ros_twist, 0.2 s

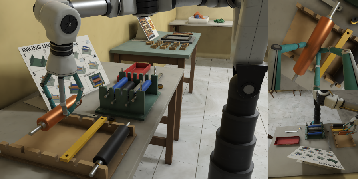R 573 260 124, 20 -13 -97, -98 6 -21, 34, tips 0 -29 199, 6 20 194, -3 20 193. Camera 179 836 457, 24 -90 -37, -97 -26 0

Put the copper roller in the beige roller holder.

twist: {linear: {x: 0.007, y: 0.011, z: -0.110}, angular: {x: -0.02, y: -0.19, z: 0.00}}
gripper: {position: 0.020}
thumb: {thumb_x: 0.000, thumb_y: 0.000, thumb_z: 0.000}
index: {index_x: 0.000, index_y: 0.000, index_z: 0.000}
middle: {middle_x: 0.000, middle_y: 0.000, middle_z: 0.000}
